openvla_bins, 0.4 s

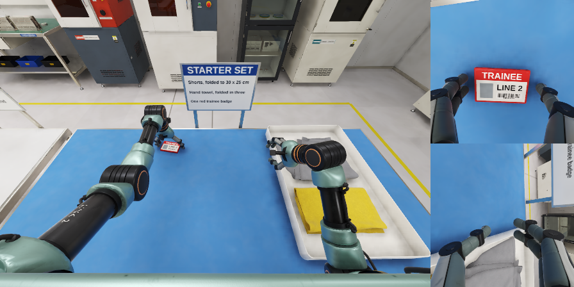R 225 38 645, -24 3 97, 1 -100 3, 38, tips 0 -28 146, 12 27 147, -12 27 147. L -236 8 853, 2 55 83, 98 14 -12, 117, tips 0 68 146, 12 -66 147, -12 -67 147. Base. Head 0 50. Camera 682, 0 -64 -77

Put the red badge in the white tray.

128 128 128 128 128 128 78 128 128 128 128 128 128 128 128 128 128 130 131 128 128 128 236 128 128 128 128 128 128 128 128 128 128 128 128 128 128
